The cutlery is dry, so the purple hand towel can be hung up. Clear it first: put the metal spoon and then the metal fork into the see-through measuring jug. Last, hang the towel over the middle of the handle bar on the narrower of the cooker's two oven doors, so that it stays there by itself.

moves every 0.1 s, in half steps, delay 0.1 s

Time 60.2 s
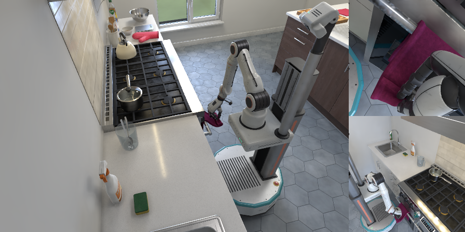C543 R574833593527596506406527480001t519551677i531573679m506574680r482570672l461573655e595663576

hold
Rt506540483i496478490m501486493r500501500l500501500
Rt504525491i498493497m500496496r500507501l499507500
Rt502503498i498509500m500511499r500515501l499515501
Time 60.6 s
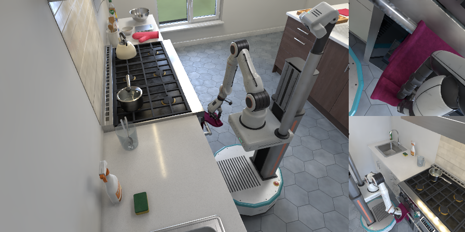C543 R574833593527596506406527480001t520551677i533572679m506574680r482570672l461573655e595663576

Rt501492499i497515500m500516498r501512500l500518500
Rt502489500i497513498m500514498r501510499
Rt501488501i497513498m500510499r500508500l501507499
Rt500496501i498506499m500503500
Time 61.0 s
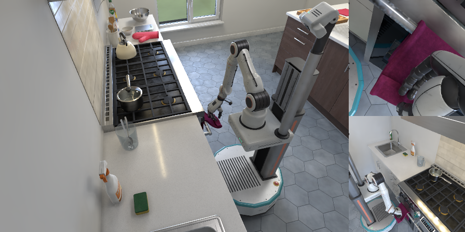C543 R574833593527596506406527480020t522546676i531586679m506589678r483584673l460591655e595663576

Ri500501500m500499500
Rt500502500m500498501
hold
hold
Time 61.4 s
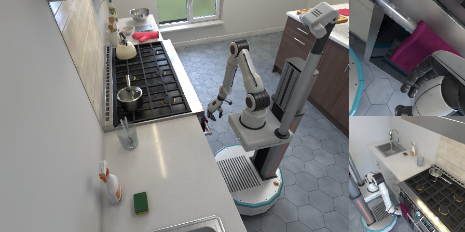C543 R574833593527596506406528480028t522542677i529591678m506591677r482590673l461594655e595663576

hold
R506480499499500503500t500495500i500505500m500505499r500506500l500505500
R513458501t500489500i500510500m500510499r500511500l500511500
R521438504499500507500t500484500i500515500m500515500r500513500l500515500
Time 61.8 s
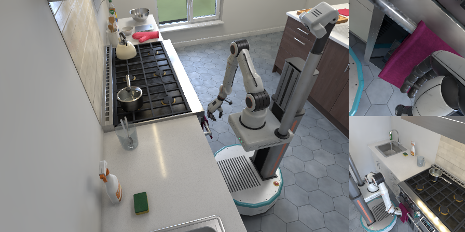C543 R574832593526596506406527480028t522542677i530591678m506592678r482592673l461595655e596662575

R526424504498500510500i500512500r500512500l500512500
R530414504497502508500m500507500
R530410504497502508500
R528418503497500508500m500501500
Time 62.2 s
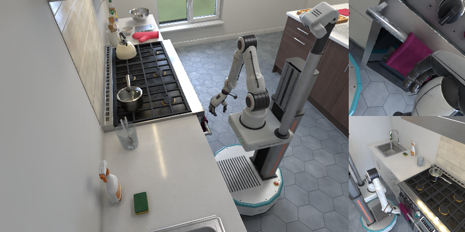C543 R579816595520598506404521480059t521527677i530607678m506606678r482607673l461610655e605651566

R526426504496500506500
R520444502495500504500
R513462501
R507482501
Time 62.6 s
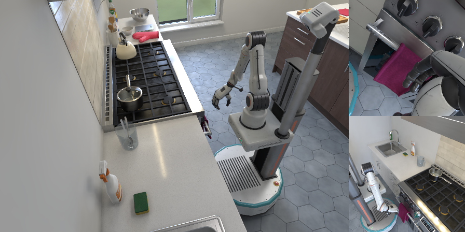C543 R584800595513599504403514479060t521526677i530607678m506607678r482608673l461611655e611642556

R502494499
hold
R499498498500500500500
hold
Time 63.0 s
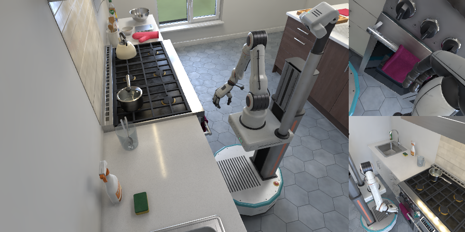C543 R585798595514599503403514479060t521526677i530607678m506607678r482608673l461611655e612641554

hold
hold
hold
hold
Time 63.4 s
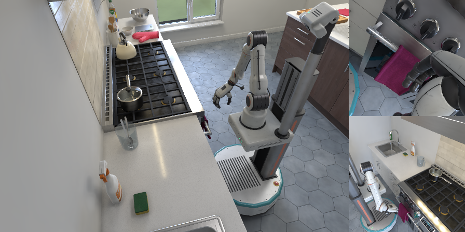C543 R585798595514599503403514479060t521526677i530607678m506607678r482608673l461611655e612641554

hold
hold
hold
hold
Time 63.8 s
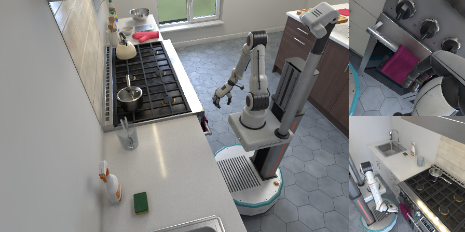C543 R585798595514599503403514479060t521526677i530607678m506607678r482608673l461611655e612641554

hold
hold
hold
hold
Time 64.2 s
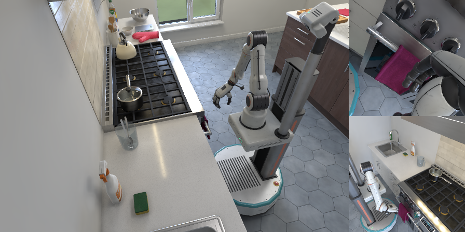C543 R585798595514599503403514479060t521526677i530607678m506607678r482608673l461611655e612641554

hold
hold
hold
hold
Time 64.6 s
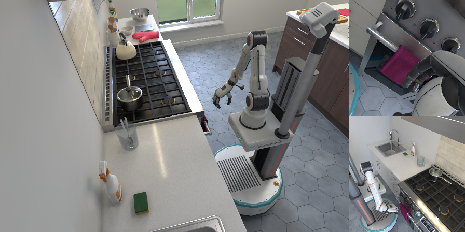C543 R585798595514599503403514479060t521526677i530607678m506607678r482608673l461611655e612641554

hold
hold
hold
hold
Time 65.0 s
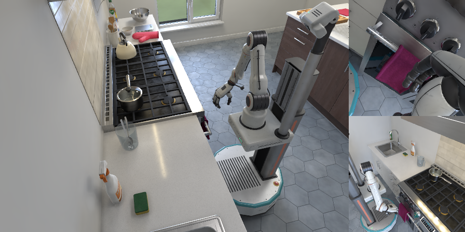C543 R585798595514599503403514479060t521526677i530607678m506607678r482608673l461611655e612641554

hold
hold
hold
hold
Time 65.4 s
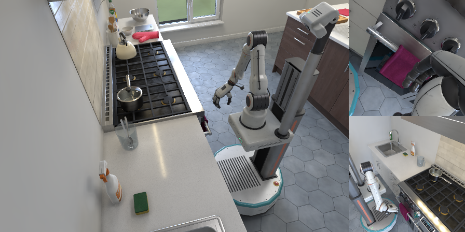C543 R585798595514599503403514479060t521526677i530607678m506607678r482608673l461611655e612641554

hold
hold
hold
hold
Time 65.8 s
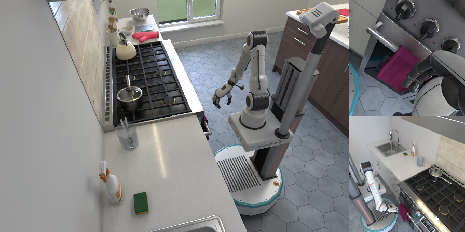C543 R585798595514599503403514479060t521526677i530607678m506607678r482608673l461611655e612641554

hold
hold
hold
hold
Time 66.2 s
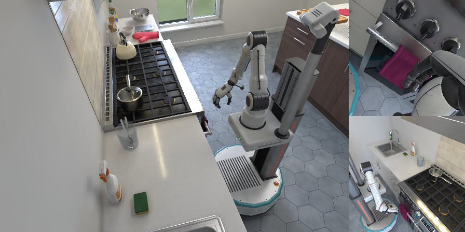C543 R585798595514599503403514479060t521526677i530607678m506607678r482608673l461611655e612641554

done
